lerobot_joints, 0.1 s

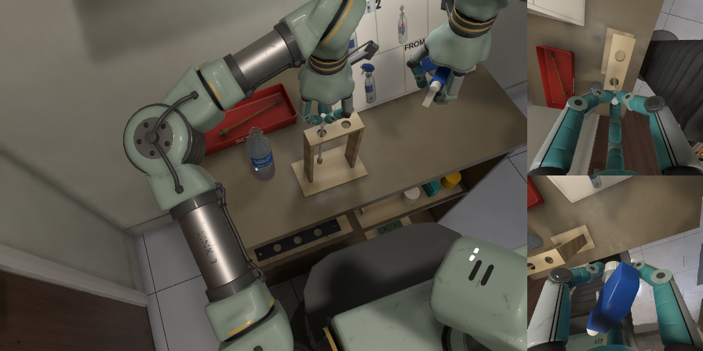R joints 126 44 -99 110 -101 118 -16, 415 -212 289, 0 0 -100, -74 -67 0, 27, tips 0 -25 145, 18 10 146, -17 9 146. L joints 110 12 -82 92 -115 126 -99, 448 -2 271, 0 0 -100, -74 -68 0, 7, tips 0 11 146, 10 -6 146, -10 -6 146. Torso joints 356. Base. Camera 83 176 883, 42 -5 -90, -32 -94 -10
{"right_j1.pos": 126.0, "right_j2.pos": 44.3, "right_j3.pos": -99.4, "right_j4.pos": 110.1, "right_j5.pos": -100.6, "right_j6.pos": 118.4, "right_j7.pos": -16.5, "right_grip.pos": 19, "right_thumb_x.pos": 0.0, "right_thumb_y.pos": -24.7, "right_thumb_z.pos": 145.1, "right_index_x.pos": 18.2, "right_index_y.pos": 10.0, "right_index_z.pos": 145.7, "right_middle_x.pos": -16.9, "right_middle_y.pos": 9.5, "right_middle_z.pos": 146.1, "left_j1.pos": 109.7, "left_j2.pos": 12.1, "left_j3.pos": -81.9, "left_j4.pos": 91.6, "left_j5.pos": -114.7, "left_j6.pos": 126.0, "left_j7.pos": -99.2, "left_grip.pos": 5, "left_thumb_x.pos": 0.0, "left_thumb_y.pos": 10.7, "left_thumb_z.pos": 146.2, "left_index_x.pos": 9.9, "left_index_y.pos": -5.7, "left_index_z.pos": 146.5, "left_middle_x.pos": -10.3, "left_middle_y.pos": -5.8, "left_middle_z.pos": 146.2, "t1.pos": 355.7, "forward.pos": 0.0, "left.pos": 0.0, "turn_left.pos": 0.0}

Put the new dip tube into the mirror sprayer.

{"right_j1.pos": 126.0, "right_j2.pos": 44.2, "right_j3.pos": -99.4, "right_j4.pos": 110.1, "right_j5.pos": -100.6, "right_j6.pos": 118.5, "right_j7.pos": -16.5, "right_grip.pos": 9, "right_thumb_x.pos": 1.0, "right_thumb_y.pos": 5.8, "right_thumb_z.pos": 127.6, "right_index_x.pos": -12.8, "right_index_y.pos": -16.0, "right_index_z.pos": 119.6, "right_middle_x.pos": 10.1, "right_middle_y.pos": -8.6, "right_middle_z.pos": 127.1, "left_j1.pos": 110.6, "left_j2.pos": 11.9, "left_j3.pos": -81.7, "left_j4.pos": 90.4, "left_j5.pos": -114.7, "left_j6.pos": 127.1, "left_j7.pos": -100.6, "left_grip.pos": 0, "left_thumb_x.pos": 0.0, "left_thumb_y.pos": -0.5, "left_thumb_z.pos": 140.5, "left_index_x.pos": -3.3, "left_index_y.pos": 3.0, "left_index_z.pos": 138.5, "left_middle_x.pos": 2.3, "left_middle_y.pos": 1.8, "left_middle_z.pos": 138.2, "t1.pos": 355.4, "forward.pos": 0.1, "left.pos": 0.1, "turn_left.pos": 0.0}
